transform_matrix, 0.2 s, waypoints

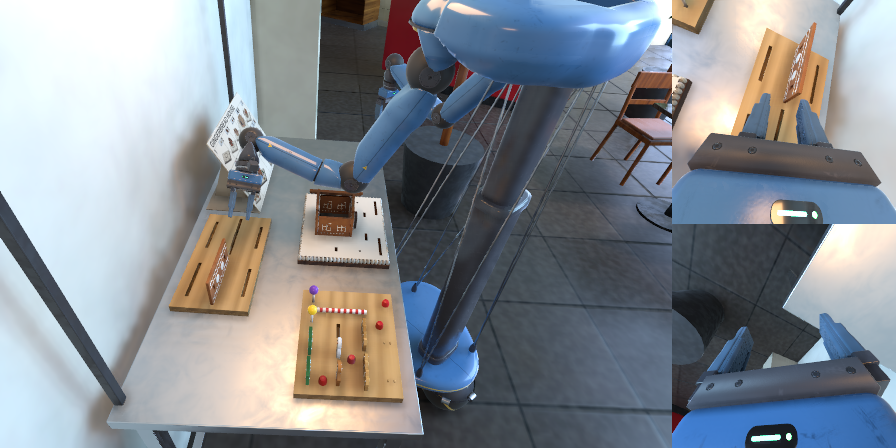R 584 -255 154, 0 0 -100, 0 100 0, 94. L 342 617 156, -47 53 -70, 58 79 21, 38. Base. Camera -463 1002 872, 55 -53 -65, -65 -76 7
right matrix: -1.000 0.000 0.003 0.584 0.000 1.000 0.000 -0.255 -0.003 0.000 -1.000 0.154; gripper: 0.094
left matrix: -0.665 0.579 -0.472 0.342 0.311 0.789 0.530 0.617 0.679 0.205 -0.705 0.156; gripper: 0.038
base: 0.000 0.000 0.000

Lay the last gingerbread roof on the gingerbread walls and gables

right matrix: -1.000 0.000 0.002 0.584 0.000 1.000 -0.001 -0.255 -0.002 -0.001 -1.000 0.154
left matrix: -0.438 0.641 -0.630 0.339 0.269 0.762 0.589 0.650 0.858 0.089 -0.506 0.152
base: 0.000 0.000 -0.001
